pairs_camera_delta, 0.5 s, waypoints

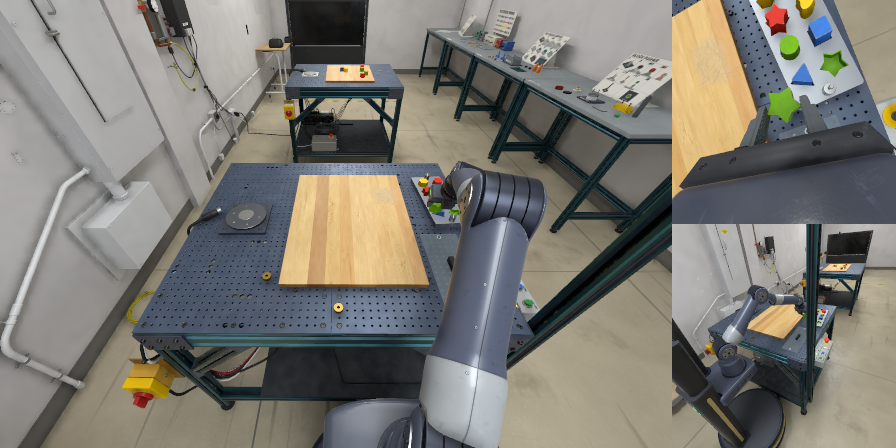R 359 -70 916, 4 25 97, 100 7 -6, 46. Base. Head 0 43. Camera 691, 0 -73 -68

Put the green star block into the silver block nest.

position x=+95 y=-23 z=+50 rotation rx=+0.4 ry=+5.1 rz=+4.4 grip=-10 | base forward=+0 left=+0 turn_left=+0.0
